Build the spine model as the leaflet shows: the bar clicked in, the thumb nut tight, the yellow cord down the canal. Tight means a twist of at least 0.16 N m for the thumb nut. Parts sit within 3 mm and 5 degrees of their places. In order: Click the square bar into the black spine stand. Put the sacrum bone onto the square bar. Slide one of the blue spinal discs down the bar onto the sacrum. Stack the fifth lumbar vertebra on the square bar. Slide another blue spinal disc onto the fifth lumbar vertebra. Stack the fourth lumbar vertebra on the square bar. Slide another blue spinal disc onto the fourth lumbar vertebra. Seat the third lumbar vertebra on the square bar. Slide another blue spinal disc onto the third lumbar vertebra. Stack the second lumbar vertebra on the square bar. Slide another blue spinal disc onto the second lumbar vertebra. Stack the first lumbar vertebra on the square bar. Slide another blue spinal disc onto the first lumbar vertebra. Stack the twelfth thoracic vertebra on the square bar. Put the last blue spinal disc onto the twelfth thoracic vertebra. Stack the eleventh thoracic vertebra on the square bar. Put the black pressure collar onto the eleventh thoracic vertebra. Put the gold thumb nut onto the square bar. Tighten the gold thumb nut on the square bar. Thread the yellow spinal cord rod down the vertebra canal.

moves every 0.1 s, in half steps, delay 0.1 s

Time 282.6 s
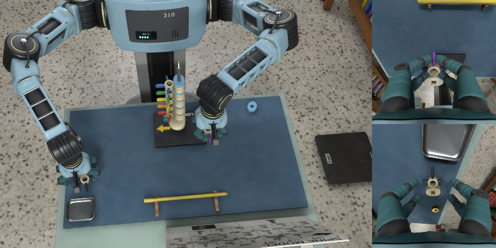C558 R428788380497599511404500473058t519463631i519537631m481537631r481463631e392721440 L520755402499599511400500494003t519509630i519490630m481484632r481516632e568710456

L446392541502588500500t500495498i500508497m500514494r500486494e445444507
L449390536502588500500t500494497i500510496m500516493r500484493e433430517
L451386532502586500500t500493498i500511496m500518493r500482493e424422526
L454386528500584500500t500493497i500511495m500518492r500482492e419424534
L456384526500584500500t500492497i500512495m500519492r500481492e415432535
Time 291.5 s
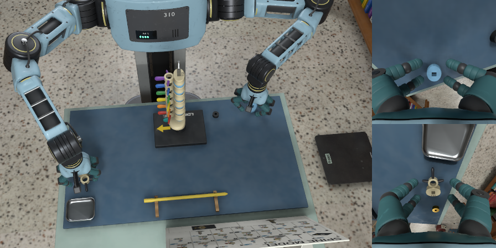C558 R428788380497599510404500473058t519463631i519537631m481537631r481463631e392721440 L560801450500600500406500535036t519527612i519474612m481474613r481526612e607737510

L500520502
Li500499500r500501500
hold
Lt500501500r500501500
Li500499500
hold
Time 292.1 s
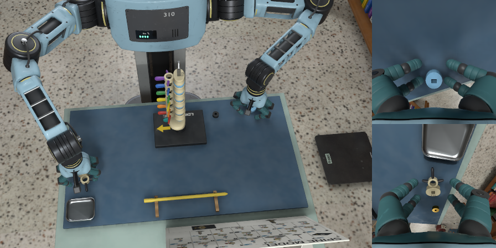C558 R428788380497599510404500473058t519463631i519537631m481537631r481463631e392721440 L560805450500600500406500535038t519527612i519473612m481473611r481527611e607738509

Lt500491498i500509498m500510498r500491498
Lt500490498i500510498r500490498
hold
Lt500495499i500506499m500501499r500499499
Lt500499498i500501498m500504497r500496497
Li500501497m500506496r500495496
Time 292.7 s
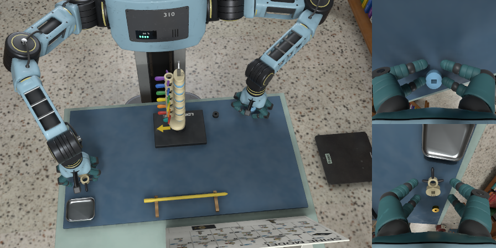C558 R428788380497599511404500473058t519463631i519537631m481537631r481463631e392721440 L560805450500600500406500535018t518517609i519483609m481478610r481522610e607738509

L500502502i500501498m500506497
hold
Lm500505498r500495498
hold
L500498502
L500492502
L500484502
L500474502
L498460502
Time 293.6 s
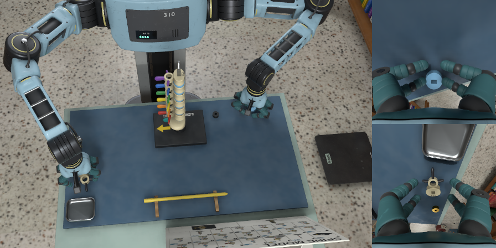C558 R428788379497599511404500473058t519463631i519537631m481537631r481463631e392721440 L560805450500600500406500535017t518517608i519484607m481478609r481522609e607738509

L494442501
L486420496500498500500
L471396490500496500500
L456378484500492500500
L440370478500486500500
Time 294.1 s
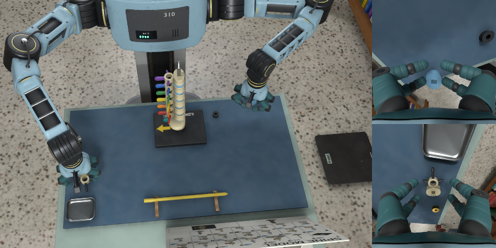C558 R428788380497599511404500473058t519463631i519537631m481537631r481463631e392721440 L559792449500600499406500534017t518517608i519484607m481478609r481522609e607736509

L433366475500482500500
L429366472502480500500e468404423
L427364472502480500500
L427364474502478500500
L425364474500478502500
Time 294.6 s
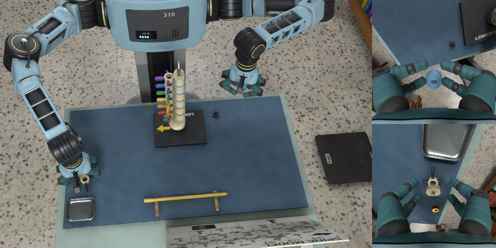C558 R428788379497599511404500473058t519463631i519537631m481537631r481463631e392721440 L548768445500600499403501524017t518517608i519484607m481479609r481522609e603719495

L425366474500478502500e436410447
L425366474500480502500e430412452
L425366474500480500500e423414455
L427366474500480500500e417420459
L427366474500478500500e410426464
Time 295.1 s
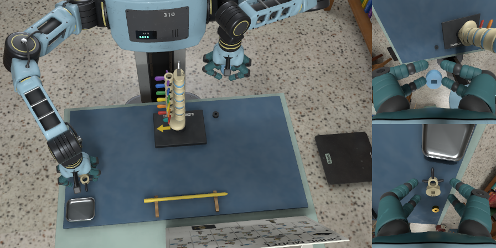C558 R428788379497599510404500473058t519463631i519537631m481537631r481463631e392721440 L532738438500600500400500509017t518517608i519484607m481479609r481522609e590701484

L423372472500480502500e402432465
L415382469498480502500
L406410465498482502500
L394446462498484500500
L400486462500488500500
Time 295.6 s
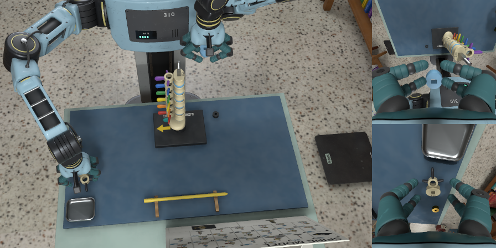C558 R428788380497599510404500473058t519463631i519537631m481537631r481463631e392721440 L516713432500600500400500494017t518517608i519484607m481479609r481522609e570687477

L419520471
L448532481
L473526492
L492512499498500502500
hold
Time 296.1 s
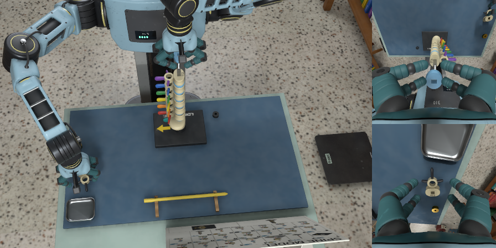C558 R428788379497599511404500473058t519463631i519537631m481537631r481463631e392721440 L500714426501600501401501489017t518517608i519484607m481479609r481522609e557686470

hold
hold
hold
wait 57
R504514503 L504506503500498498500
R506530501498498500500 L504514501
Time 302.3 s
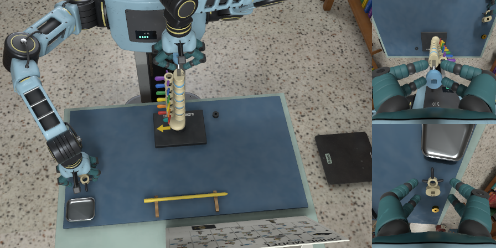C558 R428788379497599511404500473058t519463631i519537631m481537631r481463631e392721440 L500715426500600500401500489017t518517608i519484607m481479609r481522609e557686470

R506546501 L504520501e500500500
R504550503 L502524500
R503546504 L502528502
R501536504 L501530504
R501522504 L502530502
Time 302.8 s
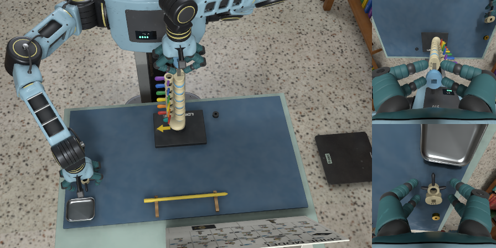C558 R428796379497599510404500472058t519463631i519537631m481537631r481463631e392724439 L500719426501600500401501489017t518517608i519484607m481479609r481522609e558686470

L502530502
L502530502
L502530502
L502528502
L502528502
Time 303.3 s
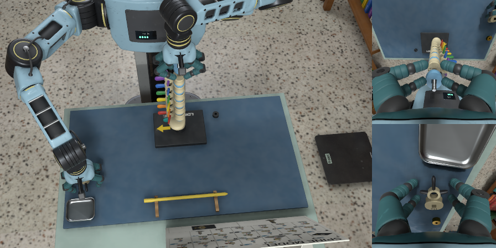C558 R429799380497599510404500472058t519463631i519537631m481537631r481463631e392726438 L500725426501600500401501489017t518517608i519484607m481479609r481522609e560688470

L502528502
L501526504
L501518504
L502510502
hold
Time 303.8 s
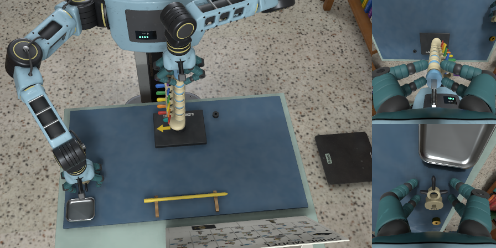C558 R429799380497599510404500472058t519463631i519537631m481537631r481463631e392726438 L500731426501600500401501489017t518517608i519484607m481479609r481522609e562689469

hold
hold
hold
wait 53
Rt500506500i500494500m500494500r500506500 Li500499500
Rt500512500i500488500m500488500r500512500 Lt500502501i500497501m500502499r500498499
